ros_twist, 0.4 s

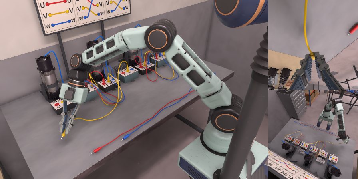R 472 442 107, -20 53 -82, -79 -58 -19, 11. Base. Camera -204 596 715, 65 -51 -56, -63 -77 -4

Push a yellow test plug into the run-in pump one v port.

twist: {linear: {x: 0.140, y: -0.111, z: 0.066}, angular: {x: -0.39, y: -0.77, z: 0.53}}
gripper: {position: 0.000}
cmd_vel: {linear: {x: 0.000, y: 0.000}, angular: {z: 0.000}}
